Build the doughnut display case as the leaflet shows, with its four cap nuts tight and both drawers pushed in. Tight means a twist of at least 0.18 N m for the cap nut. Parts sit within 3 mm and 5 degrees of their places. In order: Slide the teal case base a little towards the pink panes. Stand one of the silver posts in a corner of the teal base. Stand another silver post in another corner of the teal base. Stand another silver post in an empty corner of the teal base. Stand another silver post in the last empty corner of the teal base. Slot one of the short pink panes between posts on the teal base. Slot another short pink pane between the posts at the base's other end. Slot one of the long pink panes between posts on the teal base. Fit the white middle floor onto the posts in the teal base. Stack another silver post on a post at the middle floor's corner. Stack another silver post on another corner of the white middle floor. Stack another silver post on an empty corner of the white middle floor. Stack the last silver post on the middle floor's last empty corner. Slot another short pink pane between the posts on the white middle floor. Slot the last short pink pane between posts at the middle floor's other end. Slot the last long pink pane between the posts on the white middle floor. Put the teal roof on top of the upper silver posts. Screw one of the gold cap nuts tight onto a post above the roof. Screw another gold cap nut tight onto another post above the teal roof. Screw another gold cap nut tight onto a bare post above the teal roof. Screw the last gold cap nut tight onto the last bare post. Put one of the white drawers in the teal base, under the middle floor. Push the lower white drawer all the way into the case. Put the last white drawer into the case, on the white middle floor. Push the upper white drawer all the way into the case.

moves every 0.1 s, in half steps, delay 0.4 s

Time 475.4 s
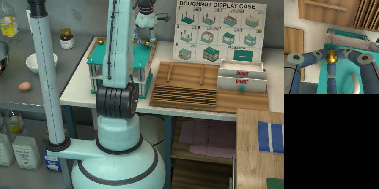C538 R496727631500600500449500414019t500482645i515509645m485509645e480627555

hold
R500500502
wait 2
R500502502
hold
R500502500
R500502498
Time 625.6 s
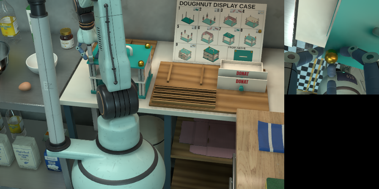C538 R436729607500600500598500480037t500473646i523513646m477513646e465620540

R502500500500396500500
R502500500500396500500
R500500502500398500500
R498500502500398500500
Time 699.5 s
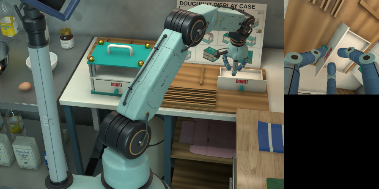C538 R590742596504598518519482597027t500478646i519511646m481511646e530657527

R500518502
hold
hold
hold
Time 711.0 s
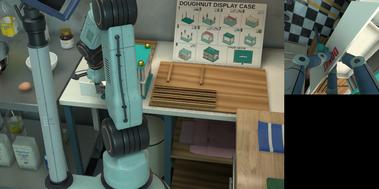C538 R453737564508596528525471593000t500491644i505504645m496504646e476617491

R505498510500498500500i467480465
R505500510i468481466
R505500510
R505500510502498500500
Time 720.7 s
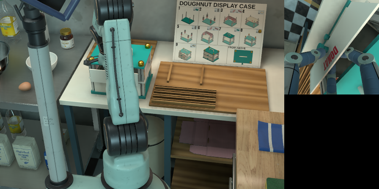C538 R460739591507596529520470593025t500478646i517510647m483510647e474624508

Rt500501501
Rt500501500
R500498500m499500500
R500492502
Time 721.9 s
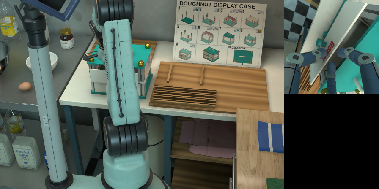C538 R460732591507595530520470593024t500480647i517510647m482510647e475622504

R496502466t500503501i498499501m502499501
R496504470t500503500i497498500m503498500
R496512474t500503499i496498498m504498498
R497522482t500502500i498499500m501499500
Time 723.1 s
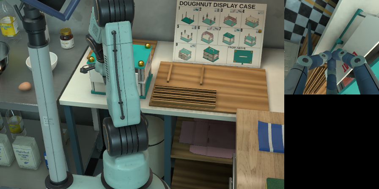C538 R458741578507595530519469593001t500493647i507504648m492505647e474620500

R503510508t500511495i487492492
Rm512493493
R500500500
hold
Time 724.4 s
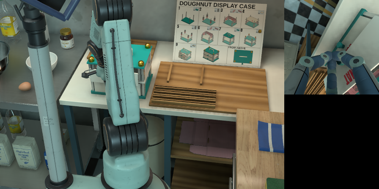C538 R458746581506595530519469593000t500494647i506504647m494504647e473623506

R503500510
R503500510
R503500510
R503500510
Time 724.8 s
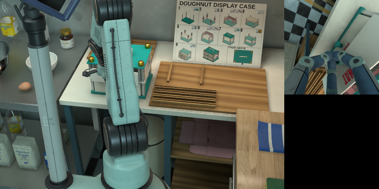C538 R459746583506595530519469593000t500494647i506504647m494504647e473623507

R503500510
R503500510
R501500510
R501500510
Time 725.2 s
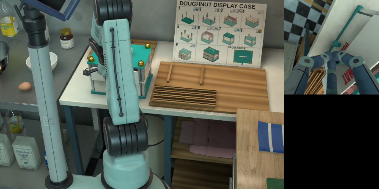C538 R459746585506595530519469593000t500494647i506504647m494504647e473624508

R503500508
R502500506
R500500504
R500500504
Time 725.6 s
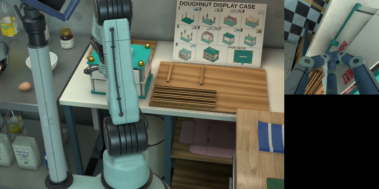C538 R460746587506595530519469593000t500494647i506504647m494504647e473625510

R500500504
hold
R500500502
R500500504
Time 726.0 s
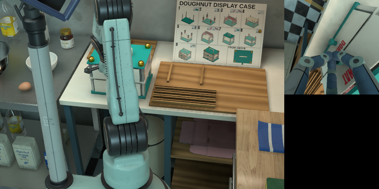C538 R460746588506595530519469593000t500494647i506504647m494504647e473625510

hold
R500500502
R500500502
R502500504
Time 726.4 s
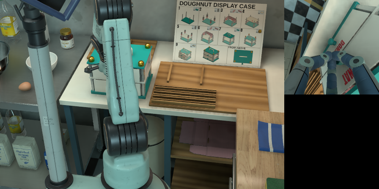C538 R460746589506595530519469593000t500494647i506504647m494504647e473625511

hold
hold
R500502504
R500502506
R500500500
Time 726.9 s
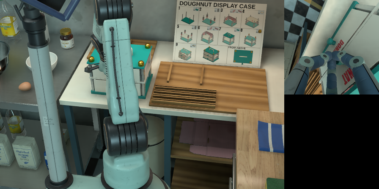C538 R460746589506595530519469593000t500494647i506503647m494504647e473625511

Rt500511494
hold
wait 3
R499500492t500514492i483490489m516491489
R497498482t500520487i475486481m524486481
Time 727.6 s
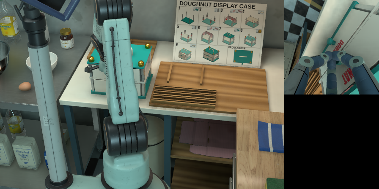C538 R460746589506595530519469593000t500494647i506503647m494504647e473625511

R492496470t500528480i467480469m532481470
R492492462t500530476i464479463m535479464
R491488458t500521484i474484475m526484476
R491484460t500507494i489493491m511493491
R492482462t500484500i513507500m487507500
R492478464t500491501i507504501m493504501
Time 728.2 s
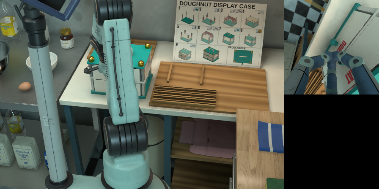C538 R459745585506595530519469593000t500495647i505504647m495504646e473623507

R492476466t500484501i515509501m486509501
R490474469t500494501i507504501m494504501
R490472469t500485500i514508500m486508500
R490472469t500495500i505503500m495503500
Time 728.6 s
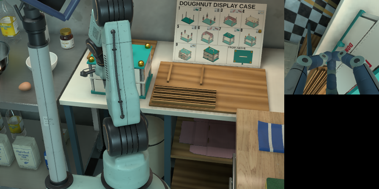C538 R457742576506595531519469593006t500488645i509505645m491505645e475620499

R492474472t500486500i513507500m487507500
R492478476t500496500i505503500m495503500
R495484482t500486500i513508500m486508500
R497488488t500478500i520512500m480512500
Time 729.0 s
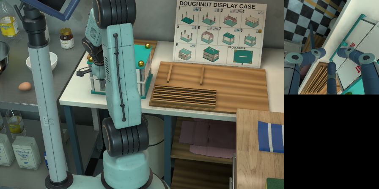C538 R455735569506595531519469593036t500473647i522513647m478513646e477617490

Rt500468500i528516500m472516500
Rt500464500i532518500m468518500
Rt500474499i525514499m475514499
hold
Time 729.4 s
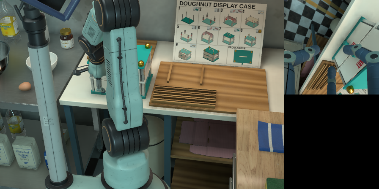C538 R454731565506595530519469593061t500461647i533519647m467519647e479616485

R500500498t500495499
hold
hold
hold
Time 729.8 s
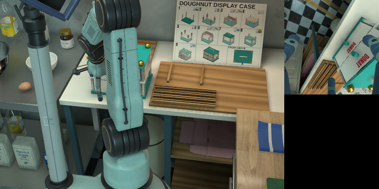C538 R454731564506595530519469593142t500421647i569540647m432539647e479616485

hold
hold
hold
hold
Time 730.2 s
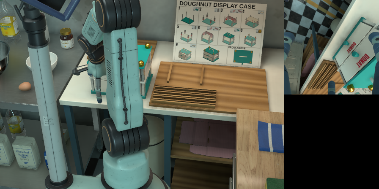C538 R454731564506595530519469593142t500418646i571541647m429541646e479616484

hold
hold
hold
hold
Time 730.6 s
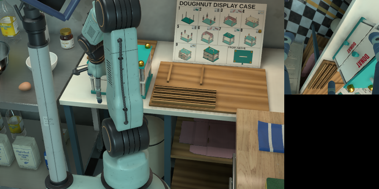C538 R454731564506595530519469593142t500418646i571541647m429541646e479616484

hold
hold
hold
hold
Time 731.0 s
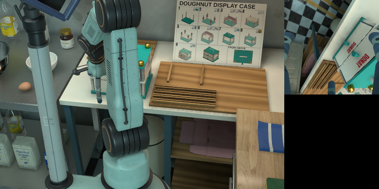C538 R454731564506595530519469593142t500418646i571541647m429541646e479616484

done
